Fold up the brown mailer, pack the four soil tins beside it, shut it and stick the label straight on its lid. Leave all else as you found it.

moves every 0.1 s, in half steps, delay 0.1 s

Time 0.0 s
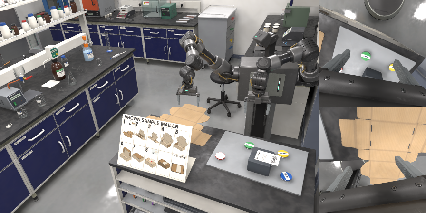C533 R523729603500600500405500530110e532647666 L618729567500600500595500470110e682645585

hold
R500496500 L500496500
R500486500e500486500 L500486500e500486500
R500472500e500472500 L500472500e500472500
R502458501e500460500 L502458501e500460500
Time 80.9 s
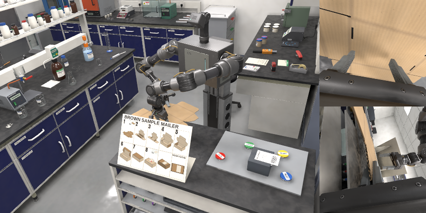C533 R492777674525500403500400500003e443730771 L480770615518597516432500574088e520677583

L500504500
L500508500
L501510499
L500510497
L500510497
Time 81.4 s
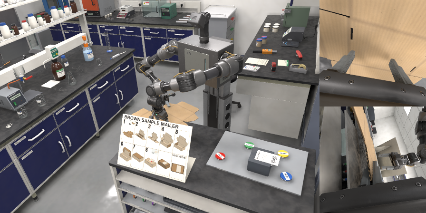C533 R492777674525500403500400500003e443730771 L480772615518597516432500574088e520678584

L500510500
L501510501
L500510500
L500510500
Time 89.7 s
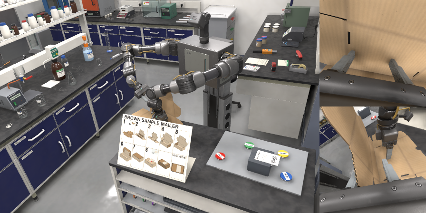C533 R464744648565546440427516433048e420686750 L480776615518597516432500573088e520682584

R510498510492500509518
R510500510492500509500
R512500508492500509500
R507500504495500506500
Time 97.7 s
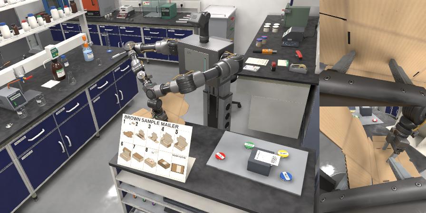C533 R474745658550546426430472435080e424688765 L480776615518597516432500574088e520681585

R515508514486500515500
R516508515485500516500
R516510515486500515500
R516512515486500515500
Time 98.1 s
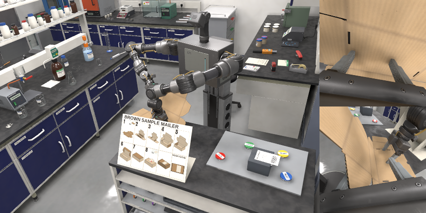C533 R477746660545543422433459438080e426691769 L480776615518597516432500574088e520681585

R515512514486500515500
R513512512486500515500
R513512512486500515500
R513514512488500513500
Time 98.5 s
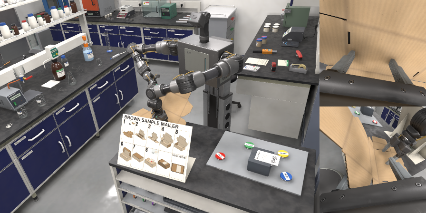C533 R480749663541540418438446442080e429694773 L480776615518597516432500574088e520681585

R513512509489500512500
R509508505492500509500
R506504503493500505500
hold
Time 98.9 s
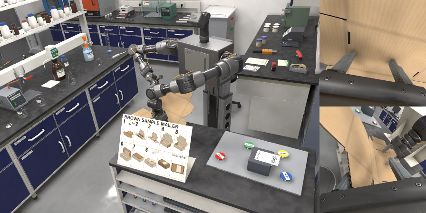C533 R483751666538537415443437447080e430697775 L480776615518597516432500574088e520681585

hold
R500500500
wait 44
L503498497
L507492495
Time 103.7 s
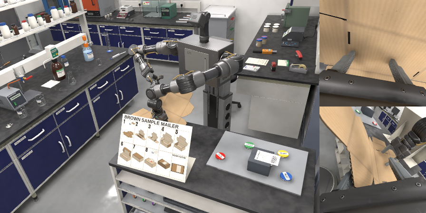C533 R483751666538536415444436448080e431698775 L480776615518597516432500574088e520681585

L511480491
L515468487
L521462481497492500500
L524464474497482500500
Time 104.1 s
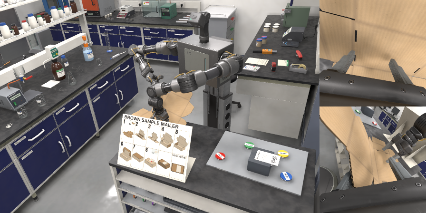C533 R483751666538536415444436448080e431698775 L482771613518597516432500573088e522678582

L526472472496474499500
L527484471494466500500e534482461
L526494472493464499500e529482469
L524496474493462499500e529488469
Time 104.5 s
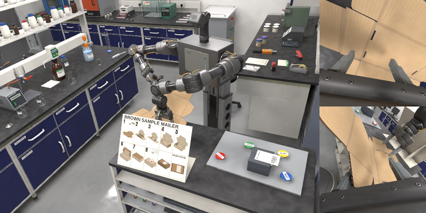C533 R483751666538536415444436448080e431698775 L488766607514598516418503558088e528674573

L524498474493462499500
R500500500 L523498475493462499500
L523500472493464499500
L522500474492464500500
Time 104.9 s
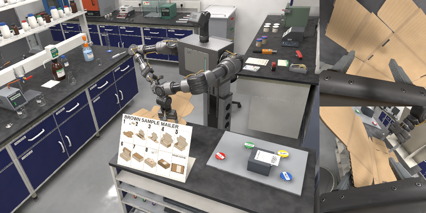C533 R483751666538536415444436448080e431698775 L492766601511598514406506534088e534673567

L522502474492462500500
L523502475493462499500
L523500475494464500500e526490481
L522500474494464500500e523480484
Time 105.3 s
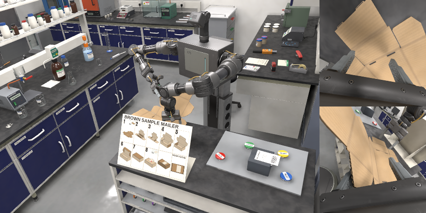C533 R483751666538536415444436448080e431698775 L497766596508599511400507507088e540674562

L523502472492462500500e523486484
L523502475493462499500e523498484
L523506475493462499500
L522506474494464500503
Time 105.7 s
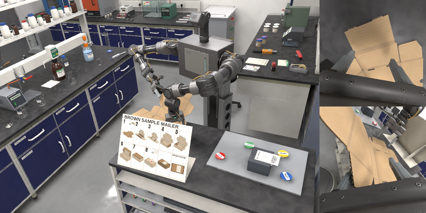C533 R483751666538536415444436448080e431698775 L501767590505600508402506479088e545672558

L523508475493464502500
L524512474492462500494
L523518475493462502500
L520524478496464502490
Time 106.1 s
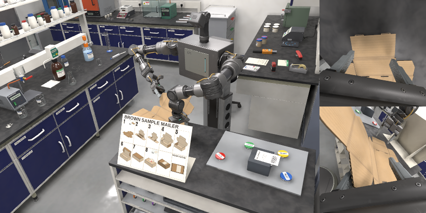C533 R483751666538536415444436448080e431698775 L506769585503600503411504454085e551674554

L518528481496468502500
L515530484496472502500
L512522487497480503500
L508516491499486501500
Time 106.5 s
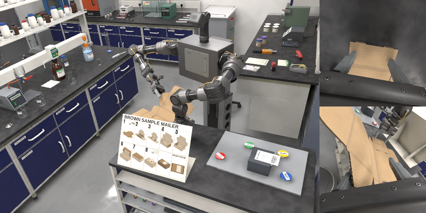C533 R483751666538536415444436448080e431698775 L509774581501600501424501435081e555679552

hold
L501502499499498501503
hold
hold
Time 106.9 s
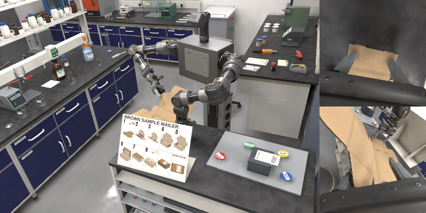C533 R483751666538536415444436448080e431698775 L510776580500600500427500432081e556680551

L500500500500500500497
hold
hold
L500502500
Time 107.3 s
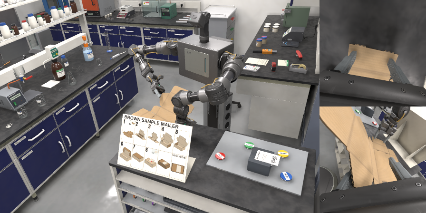C533 R483751666538536415444436448080e431698775 L510776580500600500427500432080e556680551

L500504500
L501506499
L501508499
L500508500
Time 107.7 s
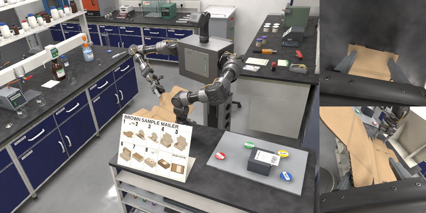C533 R483751666538536415444436448080e431698775 L510777580500600500427500432080e556681551

hold
hold
hold
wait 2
R504508504495500509496
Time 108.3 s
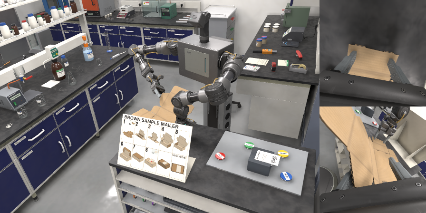C533 R483751666538536415444436448080e431698775 L510777580500600500427500432080e556681551

R510514510489500515500
R512516511486500515500
R509512508489500512496
hold
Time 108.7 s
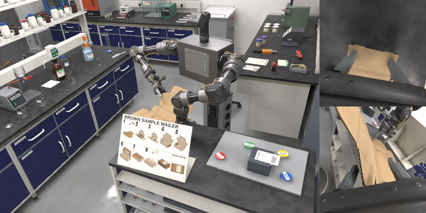C533 R485754668535533412450427453072e432701776 L510777580500600500427500432080e556681551

R500498497500500500496
R497494494504500496500
R495492493507500493496
R491490492510500490500
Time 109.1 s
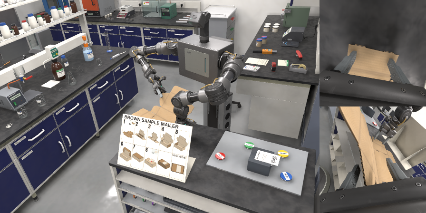C533 R485754668535533412450428453064e432701777 L510777580500600500427500432080e556681551

R488486489512500487496
R484484485515500484500
R481482482518500481496
R479482481519500479500
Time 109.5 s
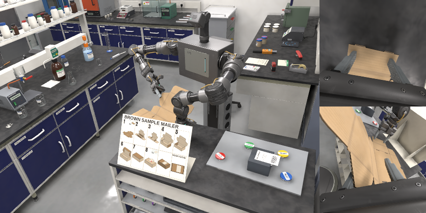C533 R482751665538537415443438447056e431698775 L510777580500600500427500432080e556681551

R481482479520500478496
R479482478520500478500
R478484477521500481496
R478486477521500481500
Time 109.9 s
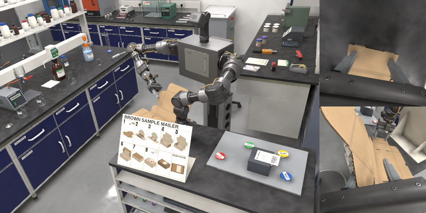C533 R478747661544542421434455439048e428693772 L510777580500600500427500432080e556681551

R478488477519500479496
R478490477519500479500e485480467
R477490478519498479496e485478467
R477492478519498479500
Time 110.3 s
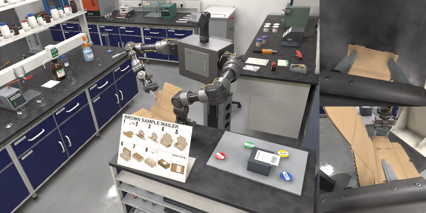C533 R474744657551546427429474434040e425689766 L510777580500600500427500432080e556681551

R475496477520500481496
R475496477521500481500
R475496477519500479496
R475500477519500479500
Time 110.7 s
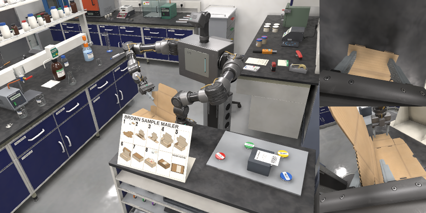C533 R469743653558548434427494432032e422686759 L510777580500600500427500432080e556681551

R476502475519500479496
R475504474519500479500
R476504475519500479496
R476506475520500481500
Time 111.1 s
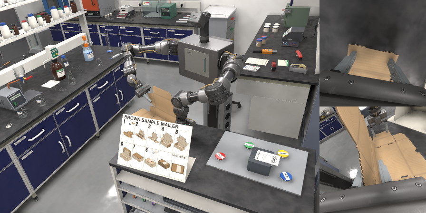C533 R464743648565547441428515432024e420686751 L510777580500600500427500432080e556681551

R476508475521500481496
R475510477519502479500
R477512478519502479496e494504456
R477514478519500479500
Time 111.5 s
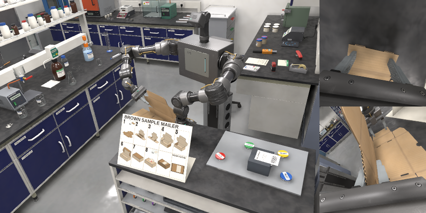C533 R459745644572545447431534436017e419687743 L510777580500600500427500432080e556681551

R478516477519500479496
R479518478520500481500
R481518479521500481497
R479518478519500479500
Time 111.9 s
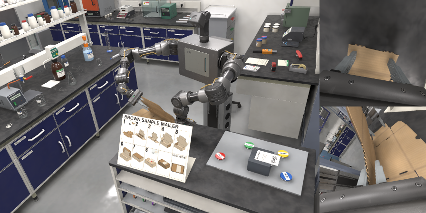C533 R455748639579541453438553442010e418689733 L510777580500600500427500432080e556681551

R481520480519500479500
R481522480519500479500
R482522481521500481500
R484524482521502481500
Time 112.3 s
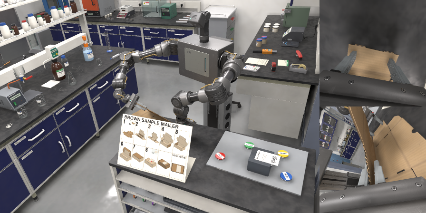C533 R451752636584534459448569450010e419693723 L510777580500600500427500432080e556681551

R484524482518502481503
R485524486516500482500
R488522489514500485497
R491516492512500490500
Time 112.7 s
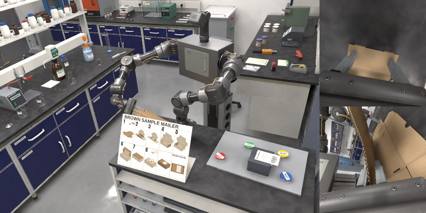C533 R447756633589527462458581460013e421698712 L510777580500600500427500432080e556681551

R495512493508500494500
hold
hold
hold
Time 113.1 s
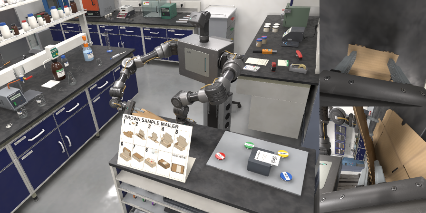C533 R447758632590525464461585463011e423700707 L510777580500600500427500432080e556681551

R499504499500500500503
hold
R500504500500500500497
hold
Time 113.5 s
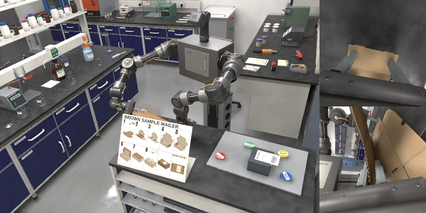C533 R446758632590525464462585463014e423700707 L510777580500600500427500432080e556681551

hold
hold
hold
hold
